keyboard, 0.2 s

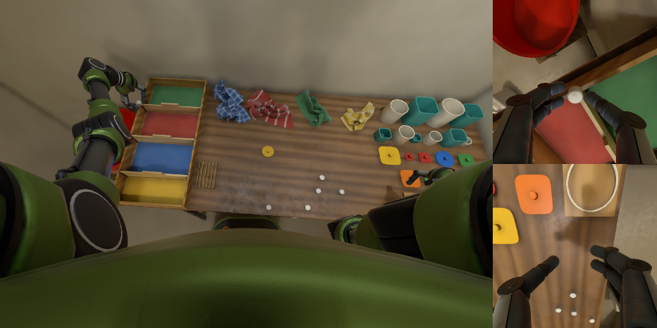R 609 709 169, 0 100 0, 2 0 -100, 45, tips 0 -32 146, 12 30 147, -12 30 147. L -504 760 604, -5 100 -1, 63 4 78, 29, tips 0 24 145, 12 -22 147, -12 -22 146. Base. Head 0 69. Camera 836, 0 93 36, 100 0 0

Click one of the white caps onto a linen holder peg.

L> thumb 0 -1 0
